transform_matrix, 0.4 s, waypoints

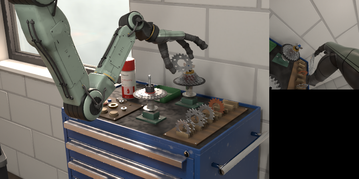R 656 203 214, 37 -19 -91, 93 14 34, 107, tips 18 8 149, 27 109 150, 6 161 140, -19 156 133. Base. Camera -190 -1109 656, 42 85 -33, 89 -46 -5
matrix: -0.066 0.928 0.368 0.656 0.971 0.144 -0.189 0.203 -0.229 0.345 -0.910 0.214; gripper: 0.107; thumb: 0.018 0.008 0.149; index: 0.027 0.109 0.150; middle: 0.006 0.161 0.140; ring: -0.019 0.156 0.133
base: 0.000 0.000 0.000

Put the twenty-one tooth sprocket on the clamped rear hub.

matrix: -0.323 0.790 0.522 0.601 0.784 0.532 -0.320 0.227 -0.531 0.306 -0.790 0.214; gripper: 0.092; thumb: 0.019 0.017 0.149; index: 0.027 0.100 0.151; ring: -0.019 0.155 0.133
